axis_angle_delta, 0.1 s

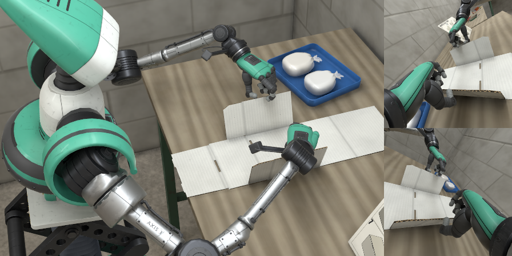R 559 -109 104, 12 36 -93, 47 80 37, 21, tips 18 23 104, 17 74 108, 6 44 74, -10 40 66, -22 39 60. L 558 109 102, 11 -36 -93, -47 80 -37, 20, tips 18 -24 104, 16 -74 108, 6 -44 74, -10 -40 66, -22 -39 59. Base. Camera 42 -1211 1253, 17 73 -66, 96 -27 -5

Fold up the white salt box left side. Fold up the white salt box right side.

right position: 0.5 1.6 -0.6; rotation: 0.41 0.23 -0.88 15.9; gripper: 2.3; thumb: 0.1 -0.3 0.2; index: 0.0 0.0 0.0; middle: 0.0 0.0 0.0; ring: 0.0 0.0 0.0; little: 0.0 0.0 0.0
left position: 0.5 -1.7 -0.6; rotation: -0.42 0.20 0.89 15.8; gripper: 2.3; thumb: -0.1 0.3 0.2; index: 0.0 0.0 0.0; middle: 0.0 0.0 -0.1; ring: 0.0 0.0 0.0; little: 0.0 0.0 0.0
base: 0.0 0.0 0.0
